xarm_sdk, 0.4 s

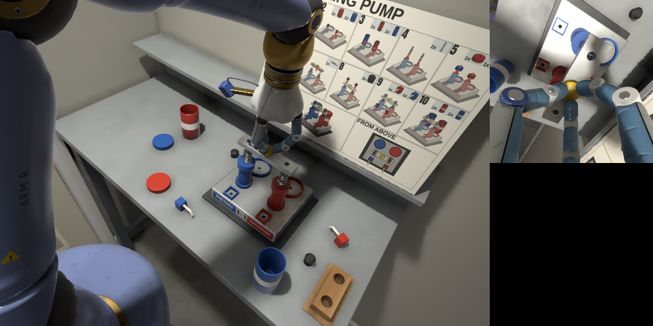R 496 -72 204, 2 1 -100, 99 -13 2, 14, tips 0 -14 144, 14 7 145, -14 7 144. Base. Camera 105 -231 589, 61 32 -73, 54 -84 8
arm.set_servo_cartesian([495.9, -72.4, 204.4, 178.8, -0.7, 82.7])
arm.set_gripper_position(82)
arm.move_thumb(0.0, -13.6, 143.7)
arm.move_index(13.7, 6.6, 144.7)
arm.move_middle(-14.0, 7.3, 144.4)
base.move(0.0, 0.0, 0.0)

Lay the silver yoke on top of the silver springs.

arm.set_servo_cartesian([495.6, -71.9, 199.5, 178.8, -0.7, 82.7])
arm.set_gripper_position(0)
arm.move_thumb(0.0, -0.3, 136.3)
arm.move_index(-7.4, -4.8, 130.6)
arm.move_middle(7.0, -4.4, 130.4)
